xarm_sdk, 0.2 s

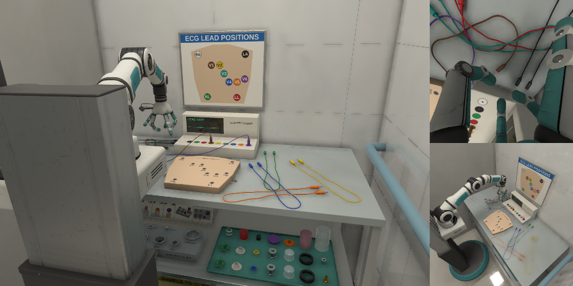R 770 164 105, 0 0 -100, 85 -52 0, 41, tips 0 -28 132, 113 -37 129, 17 23 133, -17 23 133, -113 -37 129. Base. Camera -581 -437 570, 91 22 -35, 23 -97 -3
arm.set_servo_cartesian([770.2, 163.8, 105.0, -179.8, 0.2, 58.4])
arm.set_gripper_position(219)
arm.move_thumb(0.0, -28.2, 132.3)
arm.move_index(112.6, -36.6, 129.1)
arm.move_middle(16.6, 22.8, 132.7)
arm.move_ring(-16.7, 23.1, 132.9)
arm.move_little(-112.9, -36.7, 129.0)
base.move(0.0, 0.0, 0.0)

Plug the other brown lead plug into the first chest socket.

arm.set_servo_cartesian([770.9, 162.9, 64.4, -179.9, -0.1, 58.5])
arm.set_gripper_position(220)
arm.move_thumb(0.0, -28.9, 132.9)
arm.move_index(112.6, -36.2, 129.4)
arm.move_middle(16.6, 23.1, 132.8)
arm.move_ring(-16.8, 23.1, 132.9)
arm.move_little(-113.1, -36.3, 128.9)
base.move(0.0, -0.1, 0.0)
